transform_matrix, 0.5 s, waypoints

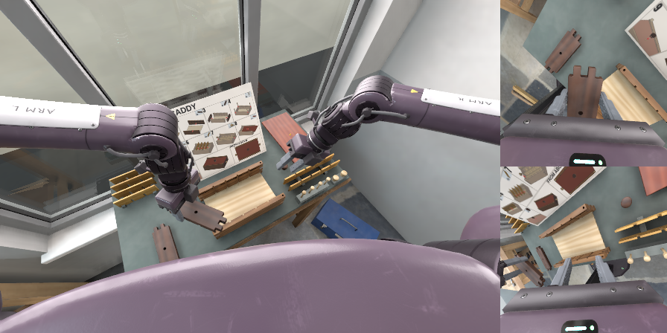R 407 -173 216, 0 49 -87, -1 -87 -49, 45. L 328 141 196, -16 9 -98, 85 -50 -19, 57. Base. Camera 123 -12 712, 52 -8 -85, -15 -99 0
right matrix: 1.000 -0.009 0.001 0.407 -0.008 -0.873 0.487 -0.173 -0.003 -0.487 -0.873 0.216; gripper: 0.045
left matrix: 0.506 0.847 -0.164 0.328 0.863 -0.497 0.094 0.141 -0.002 -0.189 -0.982 0.196; gripper: 0.057
base: 0.000 0.000 0.000

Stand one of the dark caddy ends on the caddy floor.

right matrix: 1.000 -0.005 0.004 0.406 -0.006 -0.708 0.706 -0.089 0.000 -0.706 -0.708 0.253
left matrix: -0.204 0.902 -0.381 0.340 0.979 0.186 -0.085 0.084 -0.006 -0.390 -0.921 0.198; gripper: 0.047
